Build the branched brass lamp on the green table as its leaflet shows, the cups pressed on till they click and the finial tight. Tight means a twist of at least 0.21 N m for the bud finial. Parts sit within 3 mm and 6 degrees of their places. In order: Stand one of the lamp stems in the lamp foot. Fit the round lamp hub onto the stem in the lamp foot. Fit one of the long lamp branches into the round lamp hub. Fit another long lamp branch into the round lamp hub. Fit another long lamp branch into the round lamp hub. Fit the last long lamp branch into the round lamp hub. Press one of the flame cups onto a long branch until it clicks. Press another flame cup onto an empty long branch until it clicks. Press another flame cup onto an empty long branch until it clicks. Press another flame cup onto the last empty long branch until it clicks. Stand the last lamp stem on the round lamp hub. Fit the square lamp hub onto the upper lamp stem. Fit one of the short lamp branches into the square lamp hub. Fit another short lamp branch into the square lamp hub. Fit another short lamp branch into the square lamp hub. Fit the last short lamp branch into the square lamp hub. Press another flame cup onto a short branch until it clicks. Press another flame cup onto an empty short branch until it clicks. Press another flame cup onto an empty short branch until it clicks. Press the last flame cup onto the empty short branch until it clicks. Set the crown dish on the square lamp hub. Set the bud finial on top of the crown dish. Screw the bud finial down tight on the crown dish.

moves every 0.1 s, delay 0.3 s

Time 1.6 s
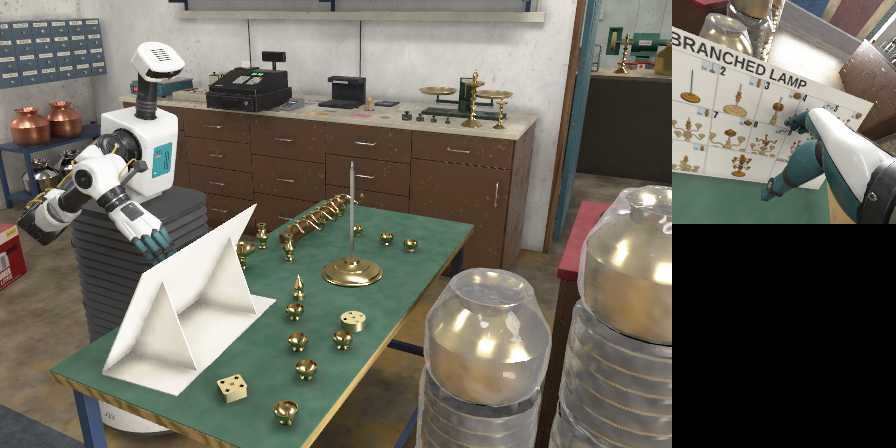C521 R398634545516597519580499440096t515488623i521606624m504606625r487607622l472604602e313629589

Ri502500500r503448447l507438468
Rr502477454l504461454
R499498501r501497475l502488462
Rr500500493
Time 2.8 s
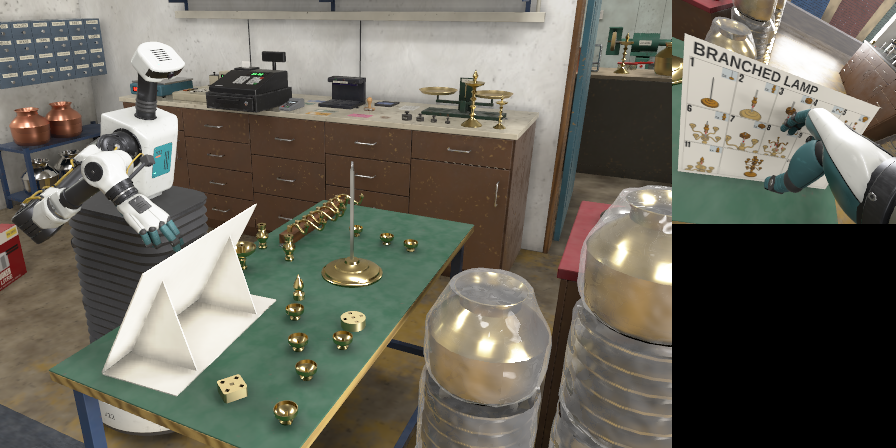C521 R402631558516597518580499439073t515503624i524589625m506592625r490540566l478539560e310628590

R521498554505497497500t500513500i500493500m500495500r500500497l501500498
R523502552508494495500t500501500i500499500m500499500r500501500l501500500
R525506550509493494500t500497500i500502500r500500501
R527510547510493495500l500500501
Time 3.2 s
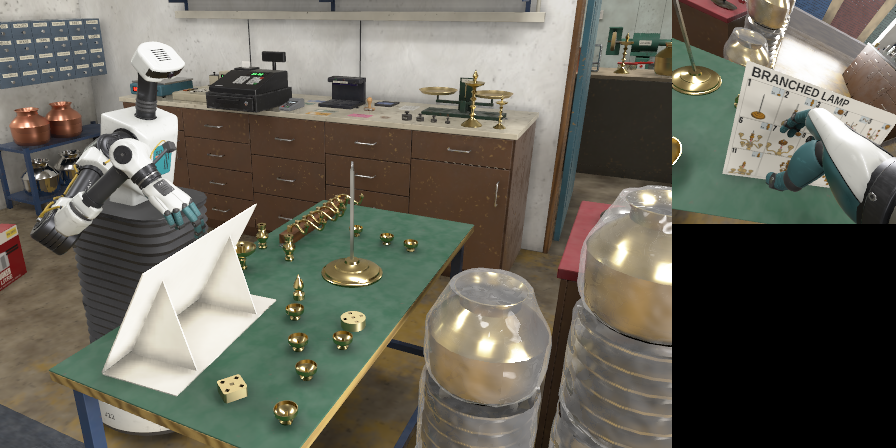C521 R410630581518596522580498441063t515509624i524586625m506588625r490540565l479539559e323640593

R528514543510493495500
R531518540510493495500t500499500
R532521538510493495500
R534523536510493495500
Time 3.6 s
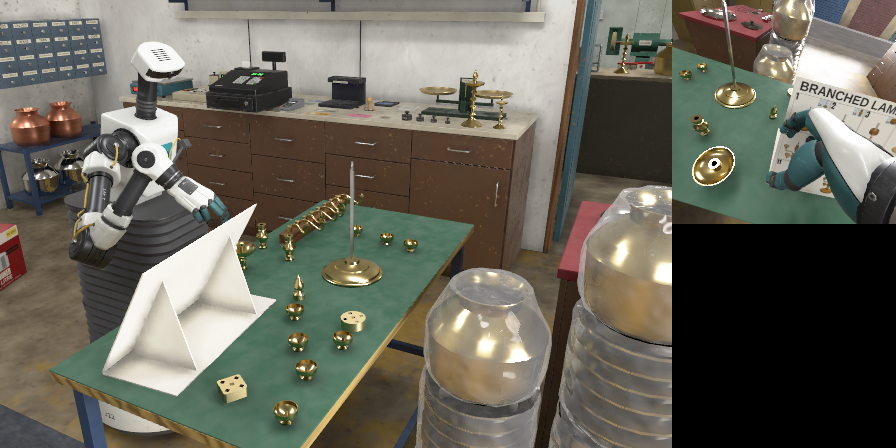C521 R422635601523590537586499449066t515506624i524587625m506587625r490540566l479539560e341656603

R535525534510493495500
R537525530511493495500
R541526526511493495500
R541526519510494496500
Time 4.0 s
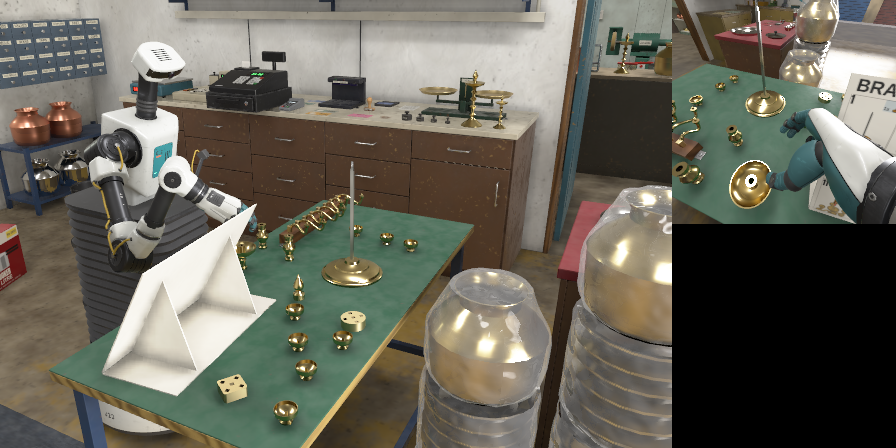C521 R437645617524582553591500458066t515506624i524587625m506587625r490540566l479539560e357669622

R539525512509495497500
R529522509507496497500
R516517511505497498500
R506510510
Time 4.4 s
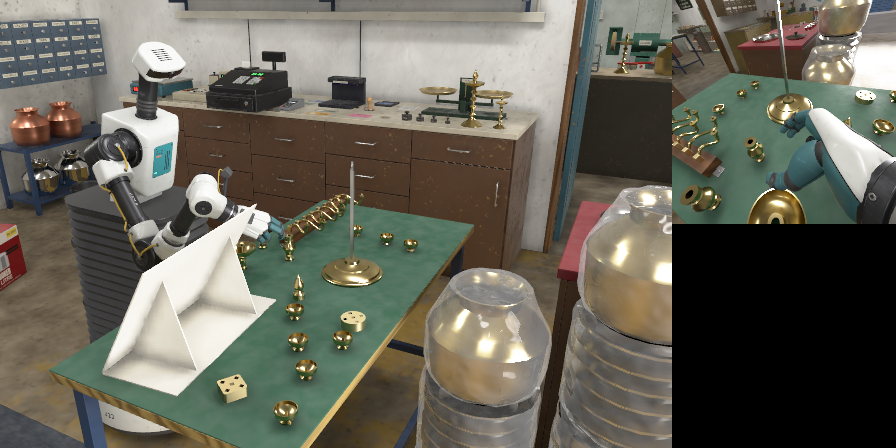C521 R452655625523572566594500467066t515506624i524587625m506587625r490540566l479539560e364672634

R501502505
hold
hold
hold
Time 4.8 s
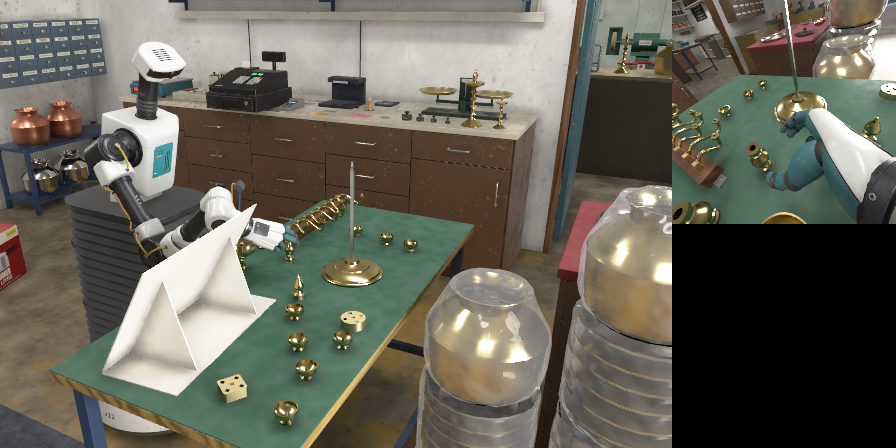C521 R459661629522567571596500471066t515506624i524587625m506587625r490540566l479539560e368672639

hold
R499497502
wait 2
R500499502
R502506510500500499500
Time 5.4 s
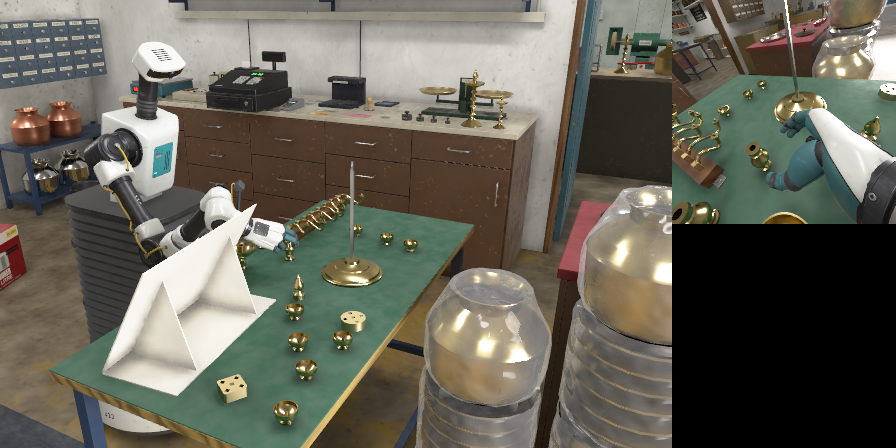C521 R459661629522567571595500470066t515506624i524587625m506587625r490540566l479539560e367673639

R504514519
R506520526
R507522527
R506520523500500500500
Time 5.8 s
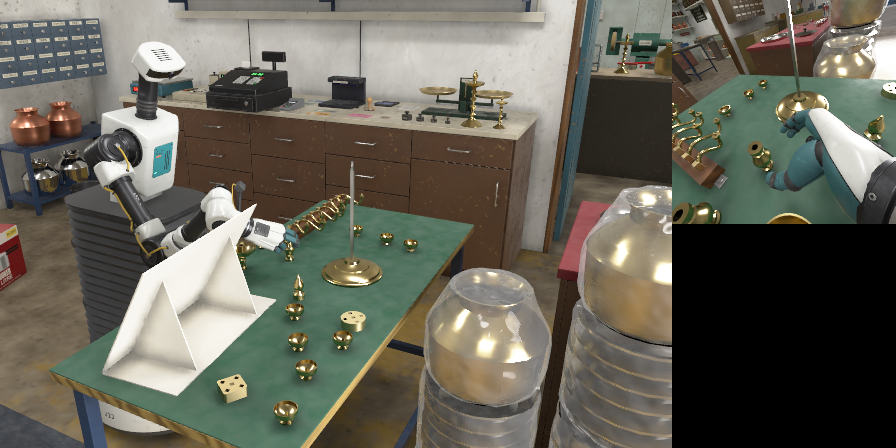C521 R459663632522567571595500470066t515506624i524587625m506587625r490540566l479539560e368673641

R505514517
R503506510
R500501504
hold
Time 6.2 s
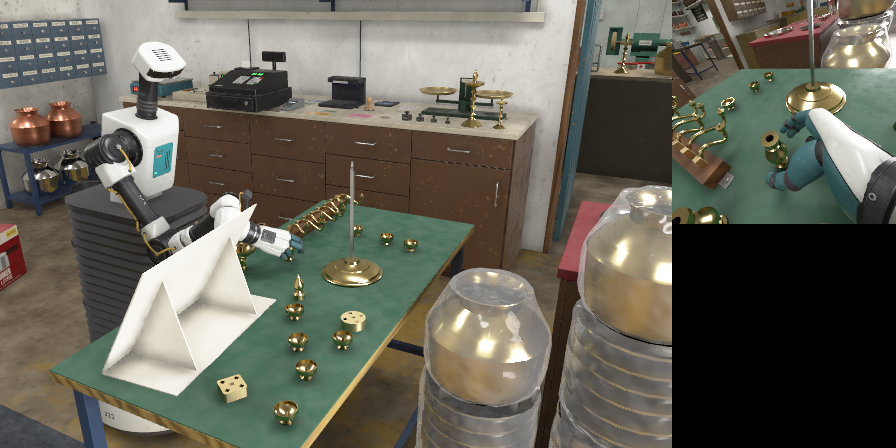C521 R462673642522567571595500470066t515506624i524587625m506587625r490540566l479539560e368677655

hold
Rt500505500i500495500m500495500
hold
Rt500505500i500495500m500495500
Rt500504500i500495500m500495500
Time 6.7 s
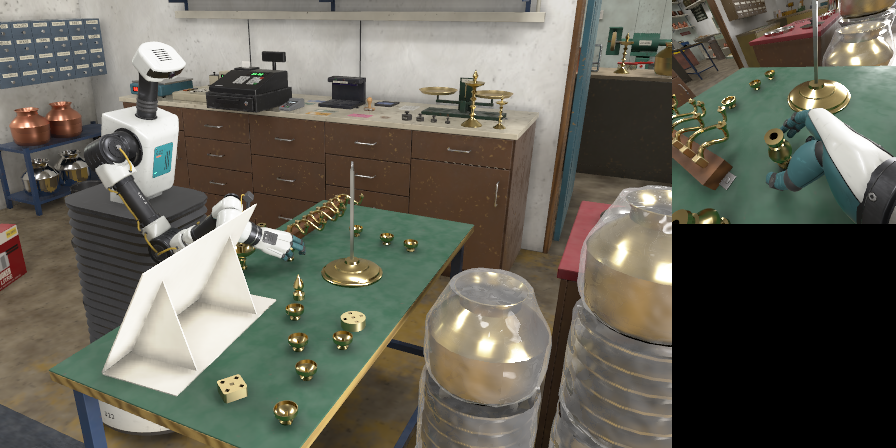C521 R463674643522567571595500470066t515506624i524587625m506587625r490540566l479539560e368677656

Rt500504500i500495500m500495500
Rt500504500i500495500m500495500
Rt500504500i500495500m500495500
Rt500504500i500495500m500495500
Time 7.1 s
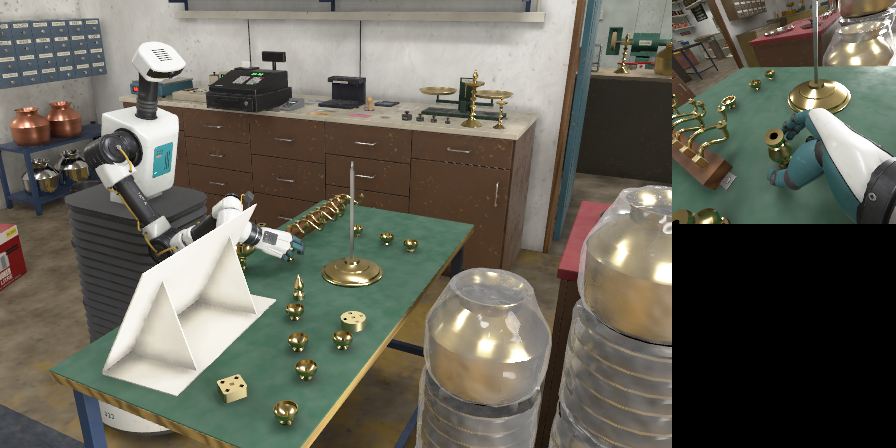C521 R463674643522567571595500470055t515511624i524582625m506582625r490540566l479539560e368677656

Rt500504500i500495500m500495500
Rt500504500i500495500m500495500
Rt500504500i500495500m500495500
Rt500504500i500499500m500495500
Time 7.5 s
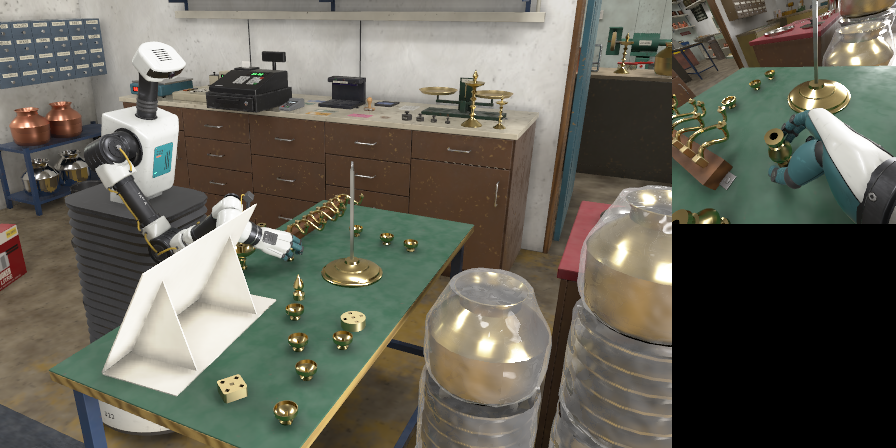C521 R463674643522567571595500470043t515517624i524574625m506574625r490540566l479539560e368677656

Rt500504500i500501500m500495500
Rt500501500m500495500
Rt500503499i499496499m500498499
Rt500509498i499493499m500496498r500501498l500500498
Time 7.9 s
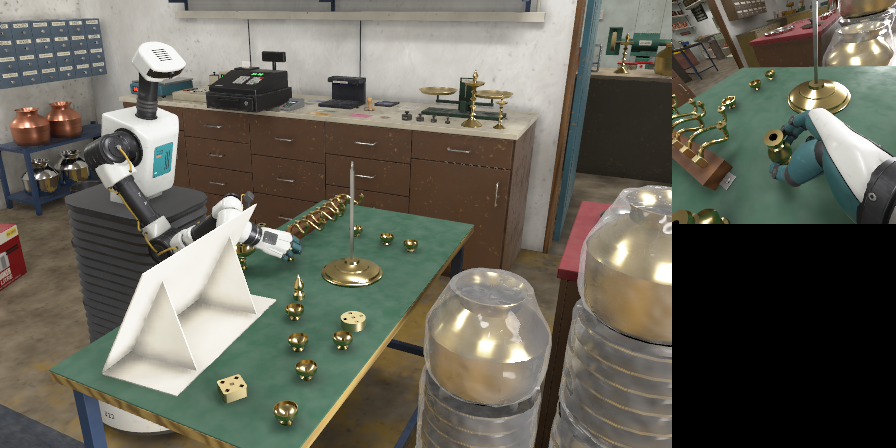C521 R463674643522567571595500470035t515521625i524572626m506569626r490540566l479539560e368677656

Rt501514497i499491498m500494497r500500497l501500497
Rt501512498i500494499m500495498
Rt501510498i500495499r500500497l501501497
Rr500500497
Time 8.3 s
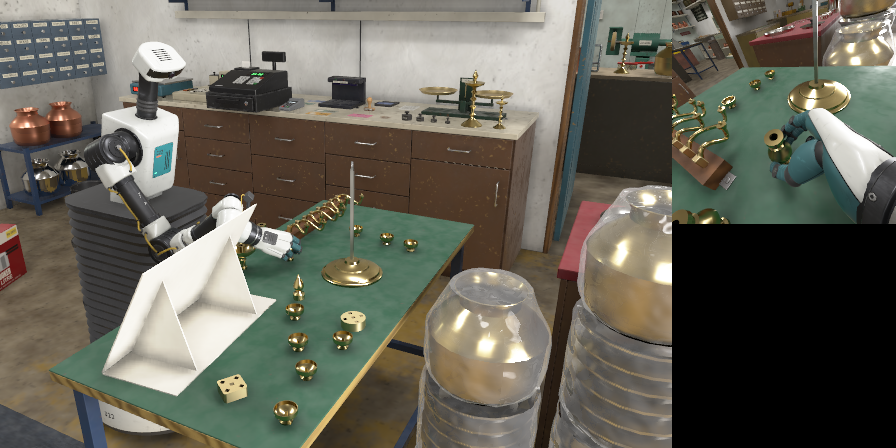C521 R463674643522567571595500470033t515522624i524571625m506567625r490540565l479539559e368677656

Rl500500498
Rr500500497l500500498
hold
Rr500501497l500501498
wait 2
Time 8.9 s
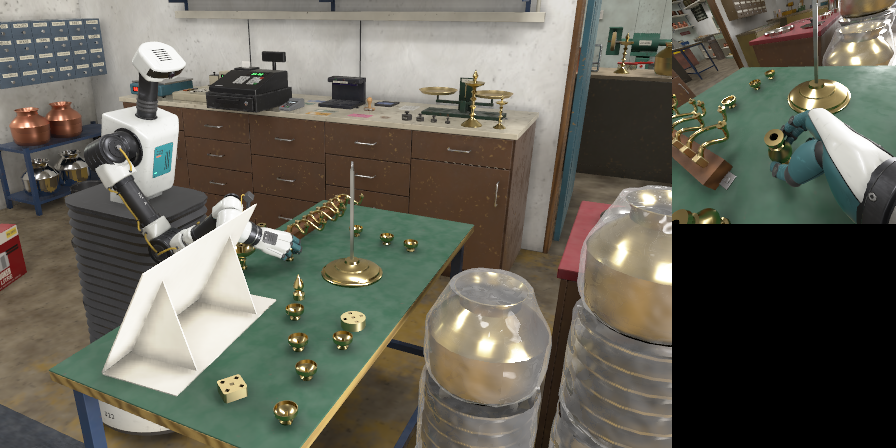C521 R463674643522567571595500470032t515522624i524570625m506567625r490540560l479540554e368677656

R500497501r500501498l500501498
R500492501
R500486501
R499482501i499495499r499501499
R499483501
R499488501t501512498i499494499r499502499
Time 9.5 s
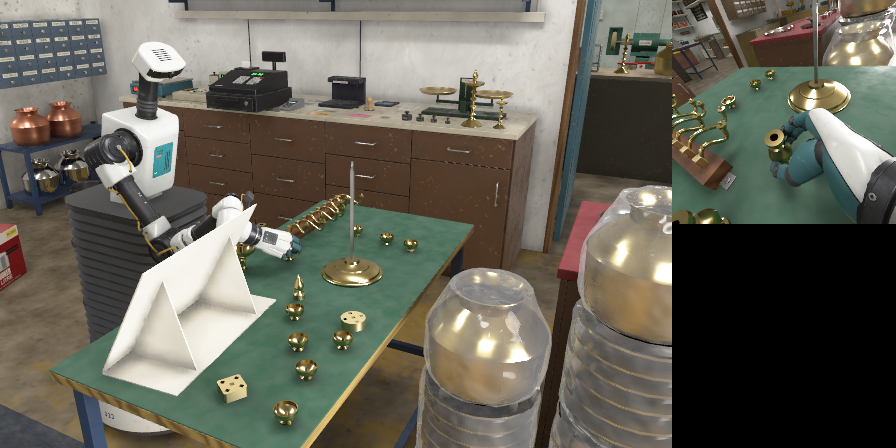C521 R463672643522567571595500470032t515522624i524570625m506567625r490541557l478541551e369677656

Rt502513498m500494498
Rt502514497i499493499
hold
R501496500
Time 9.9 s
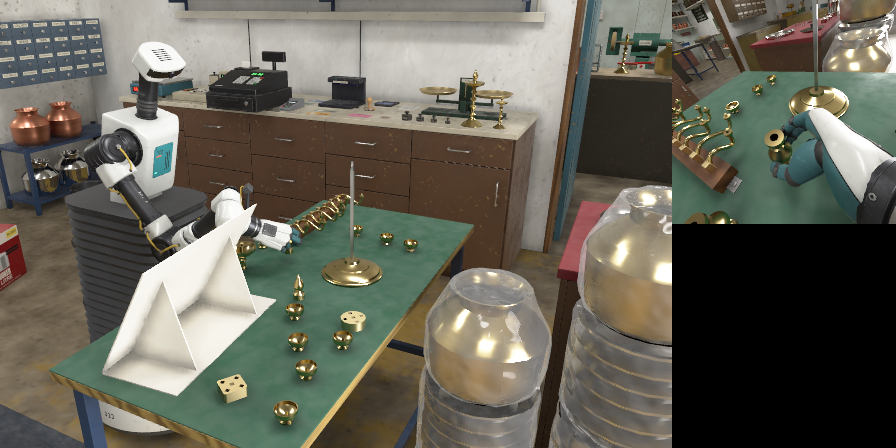C521 R463667643523567571595499470032t515522624i524570625m506567625r490542556l478541551e371676656

R504488496500502500500
R509477492500505500500
R514465488500508500500
R518456485500510500500
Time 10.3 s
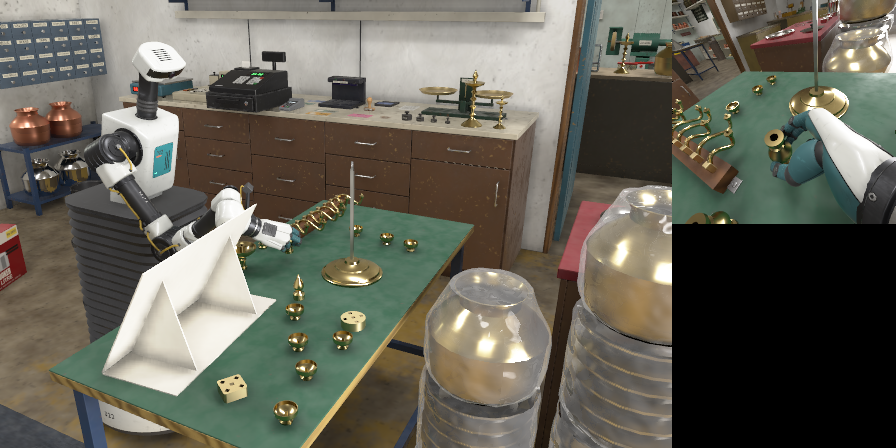C521 R463667643522567571595500470031t515523624i524570626m506567625r489543556l478541551e371675655

R520451483500511501500
R520451482500511501500
R521449482499511500500
R520449482499511500500
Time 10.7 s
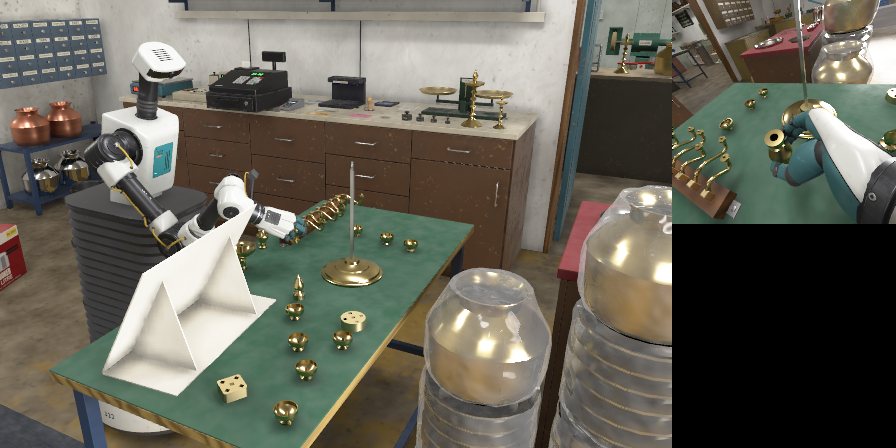C521 R470652636531567568591500459031t515523624i524570626m506567625r489543556l478541551e382666651

R520449483500512500500
R520451483500512500500
R521451483500511500500
R521450482500511500500
